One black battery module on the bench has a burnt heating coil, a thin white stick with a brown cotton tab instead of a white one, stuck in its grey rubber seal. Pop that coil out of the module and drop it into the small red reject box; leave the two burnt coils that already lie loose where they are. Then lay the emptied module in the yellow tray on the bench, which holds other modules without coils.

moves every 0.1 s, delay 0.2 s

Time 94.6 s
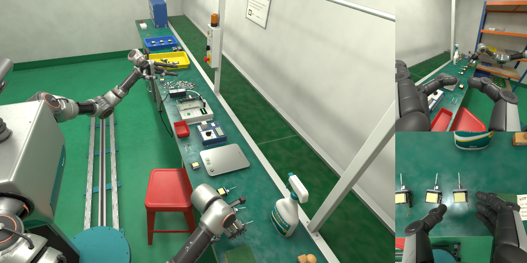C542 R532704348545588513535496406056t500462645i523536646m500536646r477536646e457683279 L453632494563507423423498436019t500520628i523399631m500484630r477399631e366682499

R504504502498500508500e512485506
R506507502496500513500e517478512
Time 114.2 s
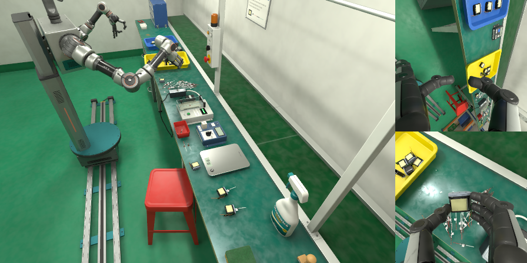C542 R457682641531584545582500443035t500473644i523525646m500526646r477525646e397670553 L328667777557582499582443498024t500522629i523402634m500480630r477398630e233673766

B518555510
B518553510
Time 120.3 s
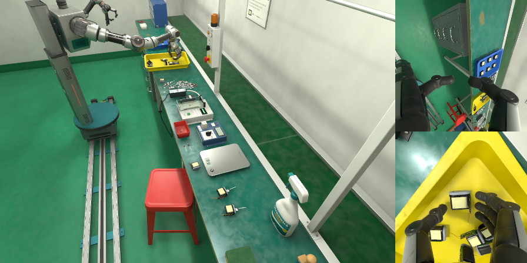C542 R444712741507599508587498451054t500463645i523535646m500535646r477535646e383661676 L287667860557582504582443507024t500522629i523402634m500480630r477398630e193673841

R488460492508505495500
R484466490511505493500
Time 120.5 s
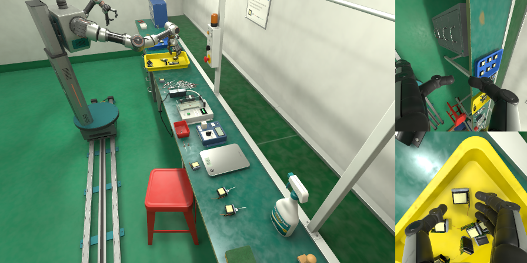C542 R444703741509599510586497449054t500463645i523535646m500535646r477535646e384659672 L287667860557582504582443507024t500522629i523402634m500480630r477398630e193673841

R482474490512506492500m500501500e494516462
R482478490513506492500
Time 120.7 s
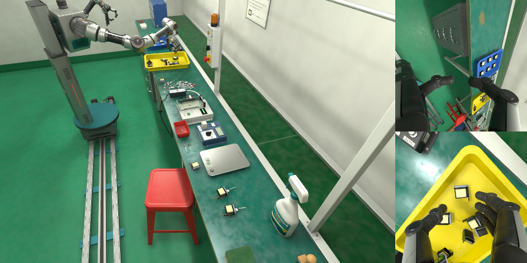C542 R441694739514598517584497446054t500463645i523535646m500535646r477535646e384661663 L287667860557582504582443507024t500522629i523402634m500480630r477398630e193673841

R482480490513506493500
R483482490512506493500
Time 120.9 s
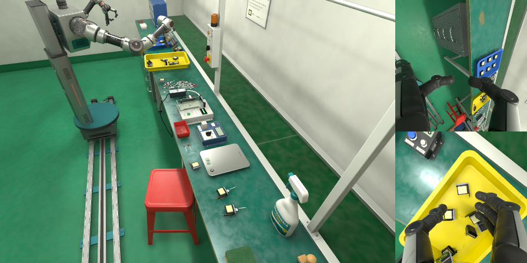C542 R437689737522594525581497442055t500463645i523535646m500535646r477535646e382665655 L287667860557582504582443507024t500522629i523402634m500480630r477398630e193673841

R485484492511505494500
R489488494508504496500
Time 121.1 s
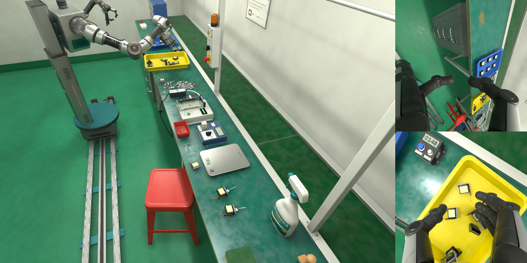C542 R433684735529590533578498437055t500463645i523535646m500535646r477535646e380667647 L287667860557582504582443507024t500522629i523402634m500480630r477398630e193673841

R493492496505502497500
R496497498
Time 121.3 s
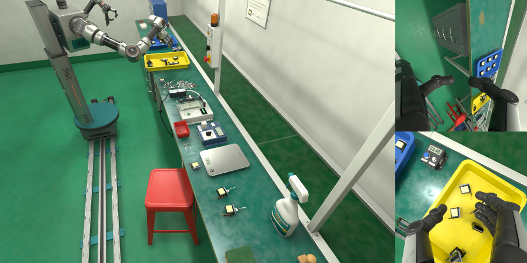C542 R430681733534586538575499434055t500463645i523535646m500535646r477535646e379668643 L287667860557582504582443507024t500522629i523402634m500480630r477398630e193673841

R499499500501500500500
hold
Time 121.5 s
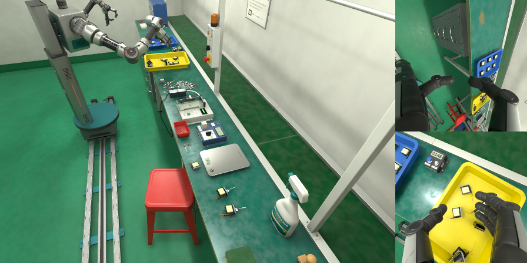C542 R429679733537584540575499433055t500463645i523535646m500535646r477535646e378668641 L287667860557582504582443507024t500522629i523402634m500480630r477398630e193673841

hold
hold
